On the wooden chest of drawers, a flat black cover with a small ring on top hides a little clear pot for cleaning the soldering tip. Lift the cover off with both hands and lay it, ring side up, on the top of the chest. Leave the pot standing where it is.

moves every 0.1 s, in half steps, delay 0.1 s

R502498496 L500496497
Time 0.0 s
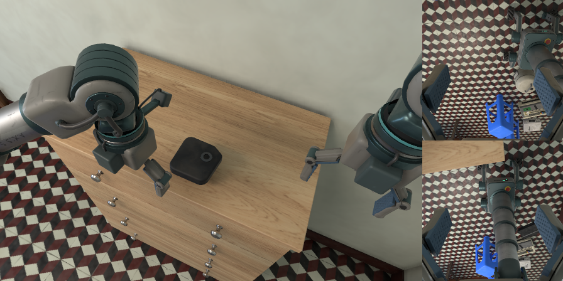C554 R554585293500600500586500450096e604564239 L474605307500600500586500450096e405583285

B500504500
B501514500
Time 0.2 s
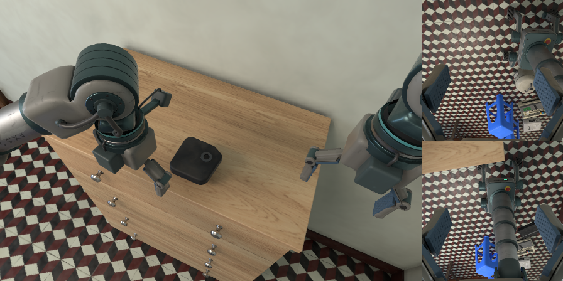C554 R554585293500600500586500450096e604564240 L474604307500600500586500450096e405583285

R496496498 B503528500
B504541500
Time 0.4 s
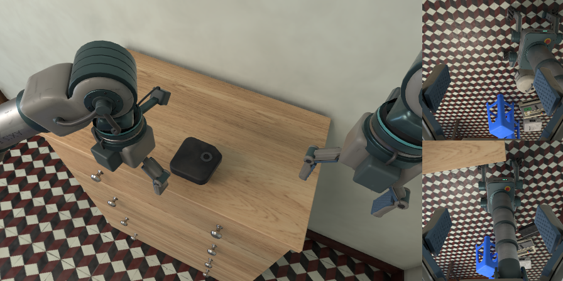C554 R552585295499600500586501450096e599564243 L472604309499600500586501450096e400582288

B505551500
B505558500
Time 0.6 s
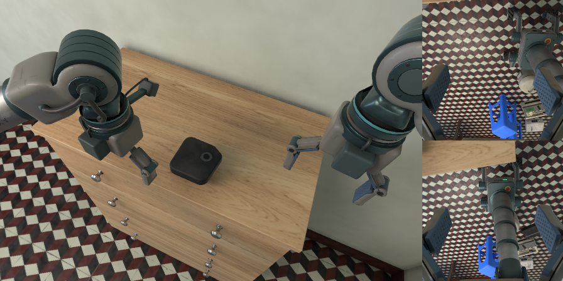C554 R542585301499600500586501450096e589564250 L463604316499600500586501450096e390582294

R485498506 B506560500
B506558500
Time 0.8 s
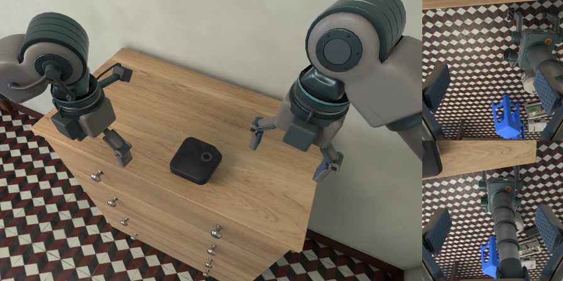C554 R528585311500600500586500450096e577564258 L449605325500600500586500450096e379582301

B505552500
B504543500
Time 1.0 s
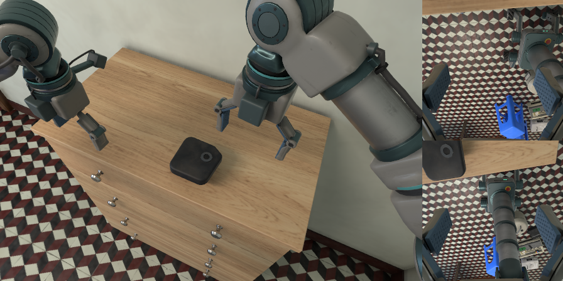C554 R517585319501600499586499450096e569564265 L438605333501600499586499450096e370582310

B503533500
L519490485 B502521500
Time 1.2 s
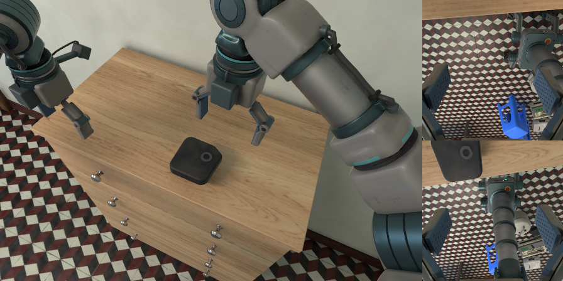C554 R510585324501600499586499450096e564564268 L431605338501600499586499450096e365583315

hold
hold
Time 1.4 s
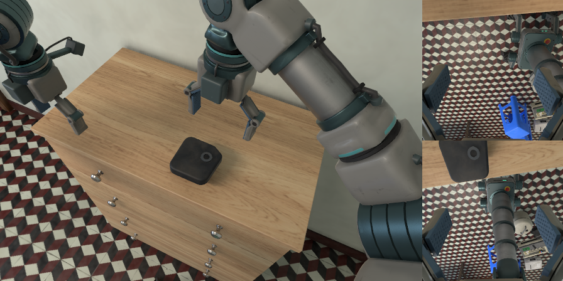C554 R510585324501600499586499450096e563565269 L430605338501600500586499450096e364584317

hold
hold
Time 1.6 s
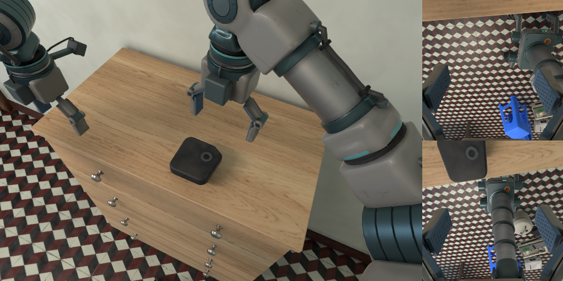C554 R513585322500600500586500450096e564565269 L433604337500600500586500449096e365584317

hold
hold
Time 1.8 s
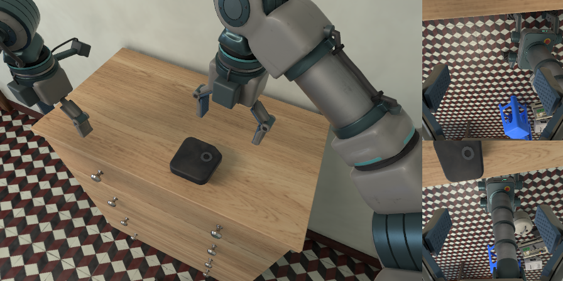C554 R513585322500600500586500450096e563564269 L433604336500600500586500449096e364583316

hold
hold
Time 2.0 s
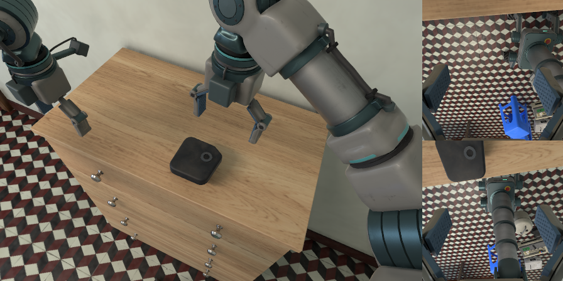C554 R511585323500600500586500450096e561564270 L432605337500600500586500450096e362583316

hold
hold
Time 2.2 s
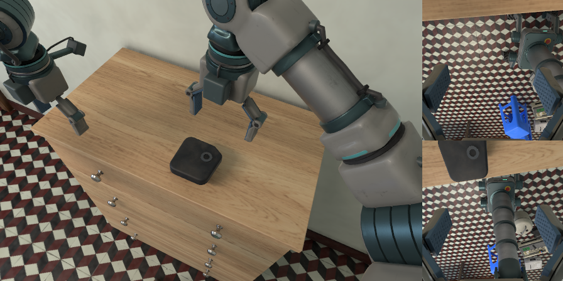C554 R510585324500600500586499450096e561564270 L431605338500600500586499450096e362583316

R505498494500498500489 L507496495500498500489 B500500500
R504502495501496502478e502492499 L508498497500494500478e501496502
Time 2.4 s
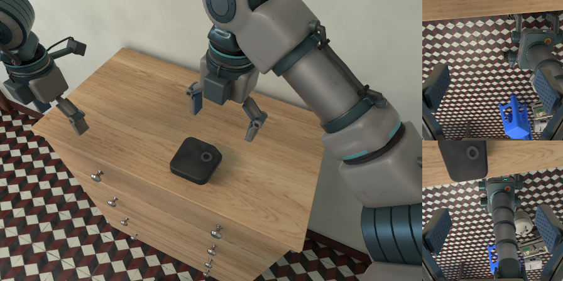C554 R511585324500600500587500450092e561564270 L431605338500600500587500450094e362583316

R502506496503492500500e507488495 L509502499497490500500e502496503
R503510498503486500485 L514504500497486500481e505500507
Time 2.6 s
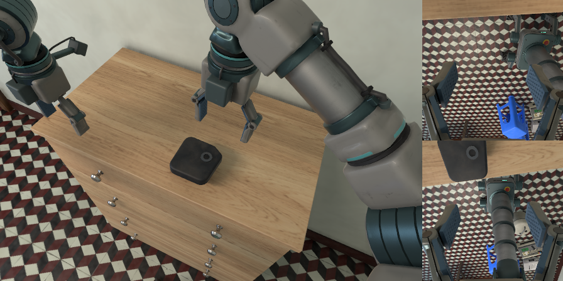C554 R511586324500600500588500453074e562563269 L432605338500600499588499453074e363582316

R503514498503480500500e510492493 L520506501497482500500e510500510
R506518498504476502486e516486489 L526508502496476498486e516498513
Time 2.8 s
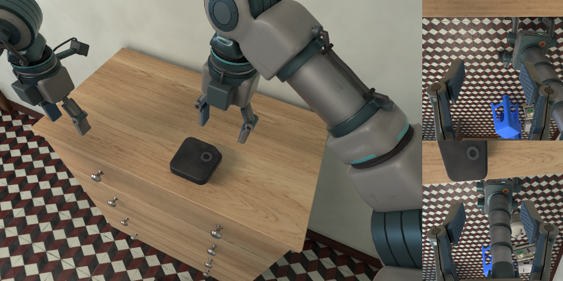C554 R511588324500600501591501459063e564562269 L434606338501600498591498459063e364582318

R509522496506472501500e520488486 L530510501496470498500e514496512
R509526496507468503485e520492486 L534512503496466498486e518498515
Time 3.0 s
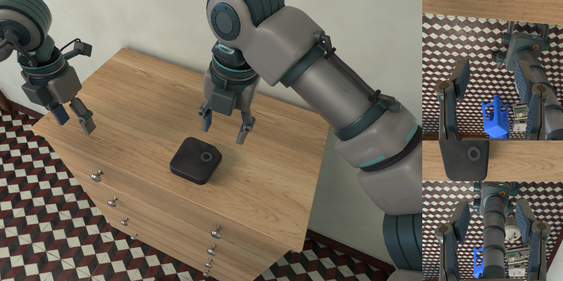C554 R512591324499600503595502469052e566561267 L437608339502600496595497470052e366581319

R508528497507466503500e521488485 L537512504493462497500e523498518
R509528499507466503485e518496487 L538512503493462497485e521502517
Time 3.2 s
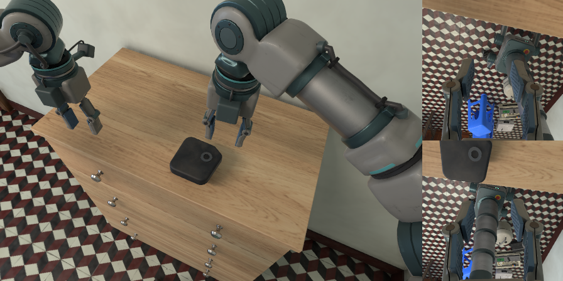C554 R513594324498600506598503482040e569559265 L441610340503600493599496484041e368581321

R509530499507464503500e518514490 L538514503495462496500e523508516
R509532496507464503500 L539516504493462497500
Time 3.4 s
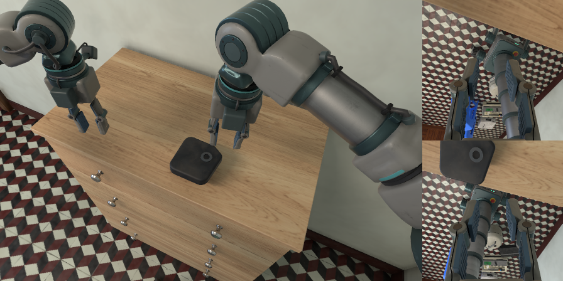C554 R514598324496600508600504496029e571561263 L446612340505600492600495499030e371582323

R509530496507464503500 L539514504493462497500
R509530496507464503500 L538514503493462497500
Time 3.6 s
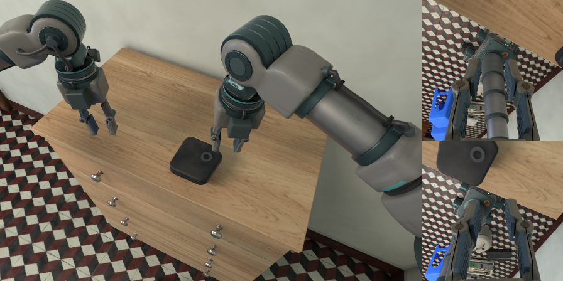C554 R515602324494599509599505510029e573564262 L450613341507599490599494514030e374584325

R508530497507464503500 L537514504495462496500
R508530497507466503500 L537514504495462496500
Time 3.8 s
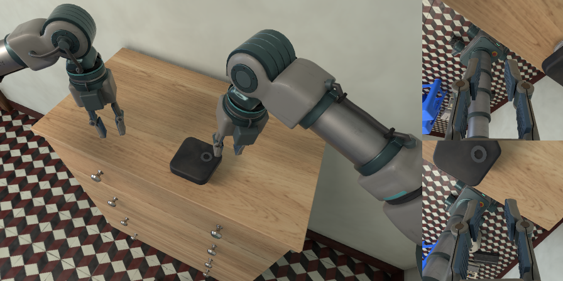C554 R516605324492599511597506523029e575567261 L454615342510599488596494528030e376586326

R508530497508466501500 L537514504493462497500
R508530497507464503500 L539514504493462497500
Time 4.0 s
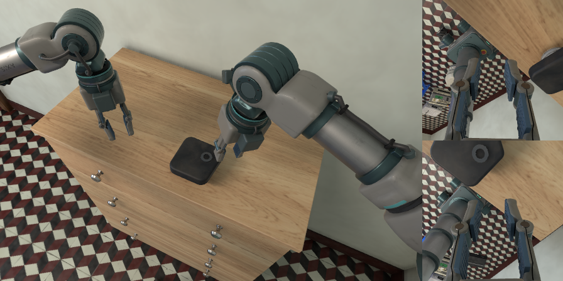C554 R517609324490599513593505536029e577569260 L458617342512598487591494542030e379587327

R508530497506464501500 L538514505495460496500
R508530497507464503500 L538514505495462496500
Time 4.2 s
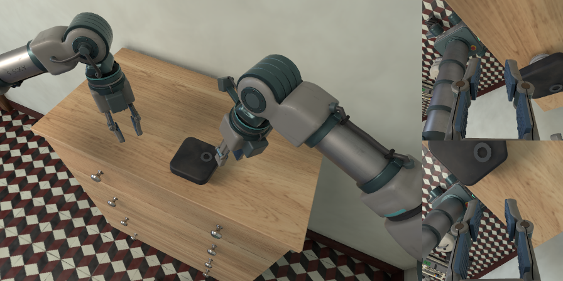C554 R517613324487598513587505549029e578572259 L463619343515598487583495555030e381589328

R509530496507464503500 L535516505493462497500
R509530496508466501500e509518491 L537514504493462497500
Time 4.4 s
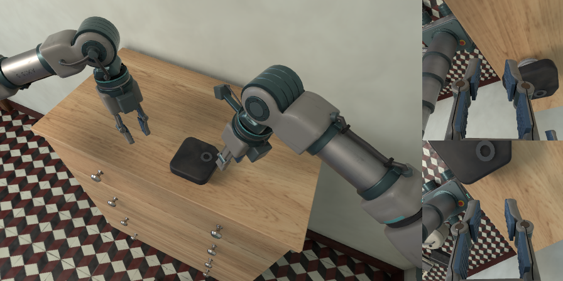C554 R519617324484598513577504563029e579575257 L467622344518597486571496570030e384590329

R508528497508466501500 L537512504496464498500
R508526497507468503500 L537512504496466498500
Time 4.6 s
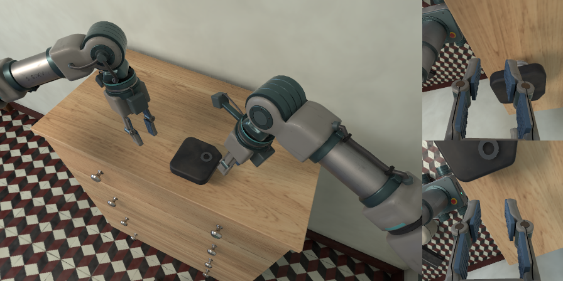C554 R519620324482597514571503571029e581577256 L471623345520597487564497577030e386592329

R508524497506472501500 L531510503496468498500
R505520497506476501500 L527508501496472498500
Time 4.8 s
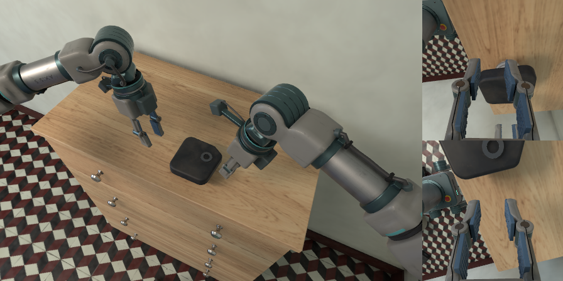C554 R520623324480597514562502578029e581579255 L474625346522597488554498584030e388593330

R505514497504480502500 L522506500496478498500
R503510498503484500500 L516504501499484498500
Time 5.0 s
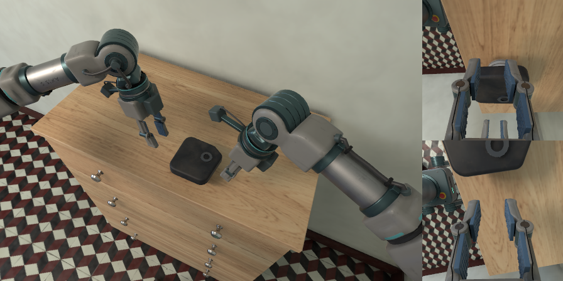C554 R520625324478597514556501583029e582581254 L477626346524596488546500589030e390594330

R503506498502490499500 L510502500499490498500
R502504496500494500500 L506500498499494498500
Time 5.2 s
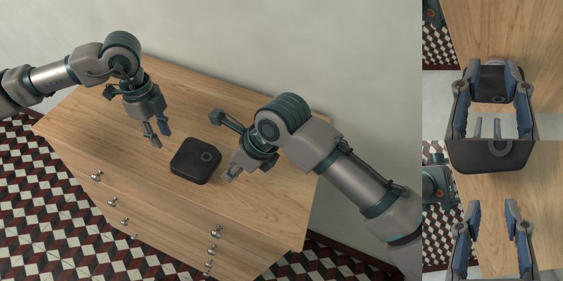C554 R521626324478597513551500586029e582581254 L478627346525596488542500591030e390595330

hold
hold
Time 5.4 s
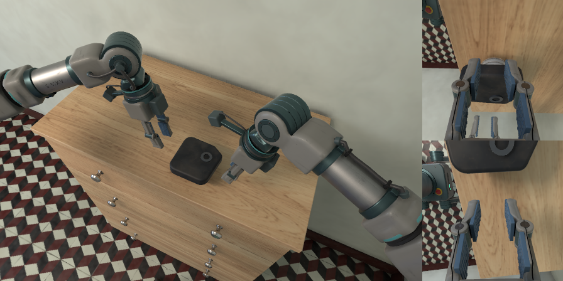C554 R521627324477597513551500586029e582582254 L478627346525596489541500591030e390595330

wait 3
R501494494 L501494494
hold
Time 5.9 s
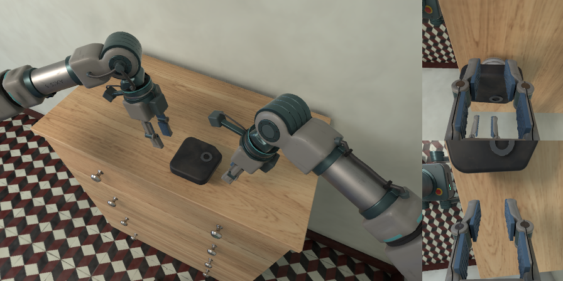C554 R521627324478597513551500586029e582582254 L478627346525596489541500591030e390595330

L501494494
hold
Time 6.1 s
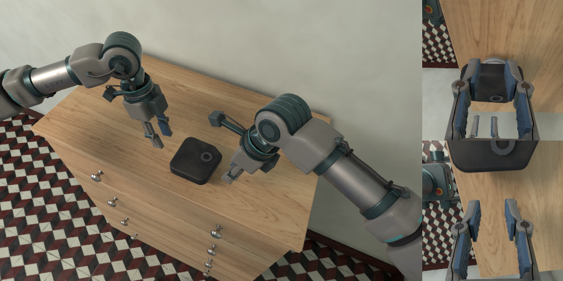C554 R521626324478597513551500586029e582582254 L478626346525596489541500591030e390595330

hold
R499500498 L502502496
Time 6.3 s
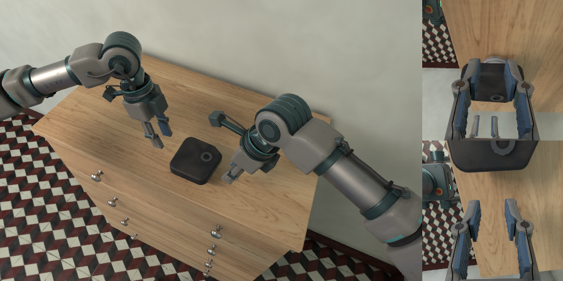C554 R521626324478597513551500586029e582582254 L478626346525596489541500591030e390595330

R497506500 L503506498
R496514501 L505512497
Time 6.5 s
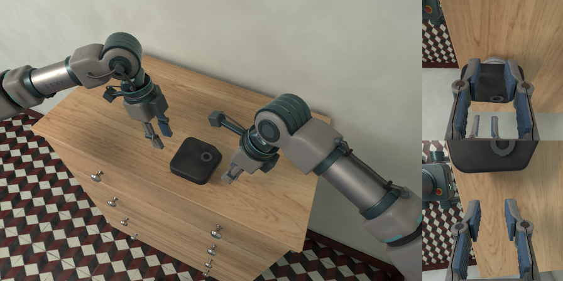C554 R520627324478597513551500586029e582582254 L478627346525596489541500591030e390595330

R492520503 L507518495
R488520504503498500500 L511520495
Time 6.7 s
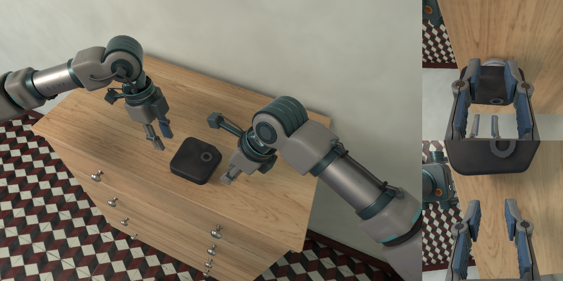C554 R520630325478597513551501586029e581583255 L479630346525596489541500591030e391596330

R486518505 L511520495500498500500
R488514504 L511516492
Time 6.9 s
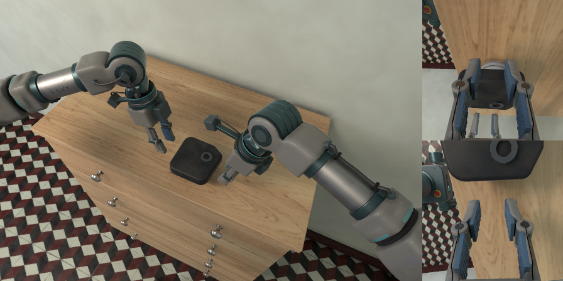C554 R518633326477596513550500586029e580585255 L480633345525596489541500591030e391597330

R489510505 L511510492
R489506505 L513506494
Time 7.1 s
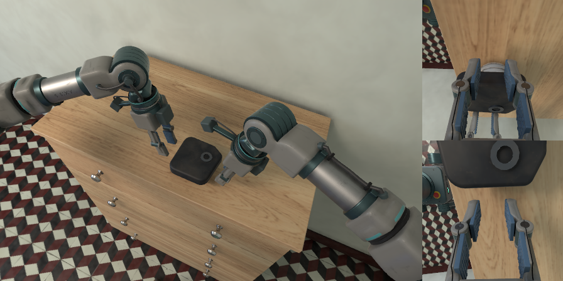C554 R516634327477596513550500586029e579586256 L482634345525596489540500591030e392598330

R488504504 L511504492
R491500501 L510500493
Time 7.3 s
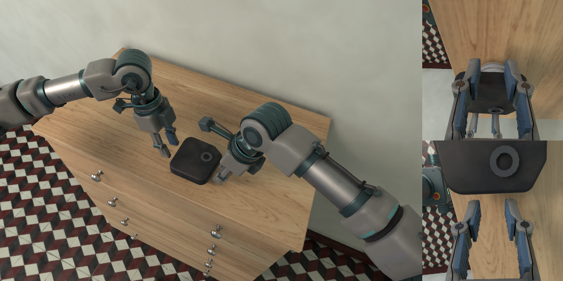C554 R515634327477596513550500586029e578586257 L483635344525596489540500591030e393599330

L505496494501500502500
R499496498 L502496496
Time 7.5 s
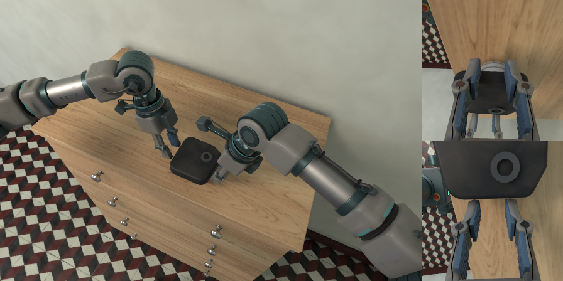C554 R515634328477596513550500586029e577586258 L483635344525596489541500591030e394599330

hold
hold
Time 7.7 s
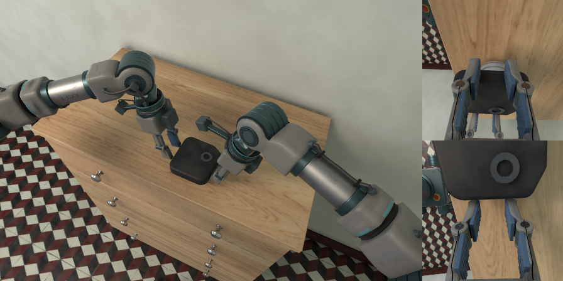C554 R515634328477596514550500586029e577586258 L483635344525596489541500591030e394599330

hold
R498498497 L502496496
L504496495
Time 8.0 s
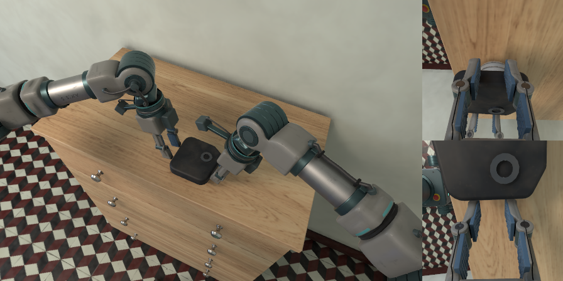C554 R514634328477596514550500586029e577586258 L484635344525596489540500591030e394599330

R496498498 L505498497
R497498500 L505498497
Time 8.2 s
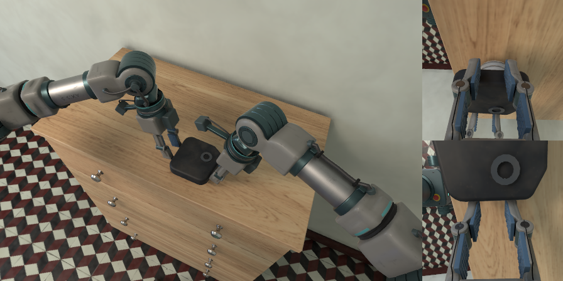C554 R514634328477596514550500586029e577586258 L484635344525596489540500591030e395599331

R497498500 L504498495
R494498499 L505498494
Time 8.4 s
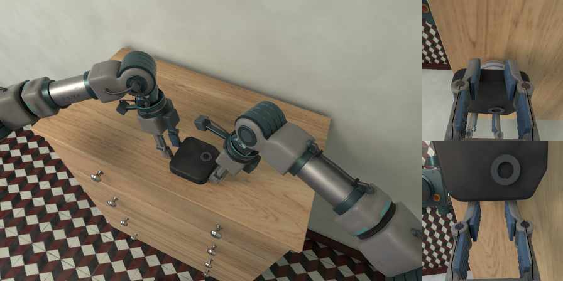C554 R514635328478597513550500586029e577586258 L484635344524596489540500592030e395599331

hold
hold
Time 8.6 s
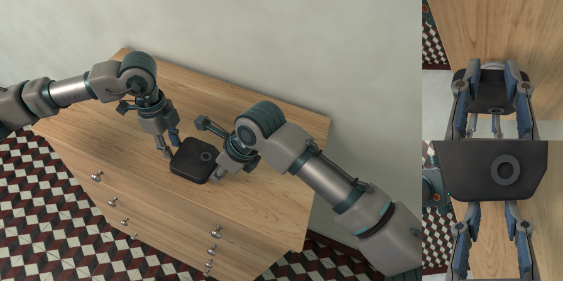C554 R514634328478597513550500586029e576586258 L484635344524596489540500592030e395599331

L505496494
R494494499 L505492494
R494488499 L505488494
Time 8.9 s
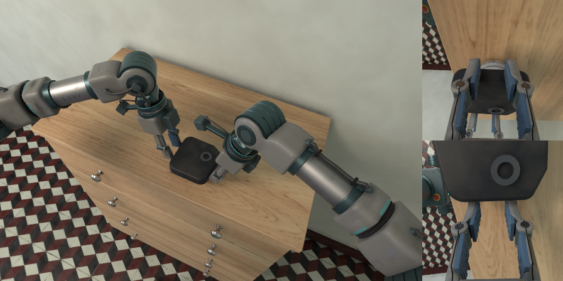C554 R514634328478597513550500586029e576586259 L484634344524597489540500592030e395599331

R494482499 L505482494
R496478498 L504478492
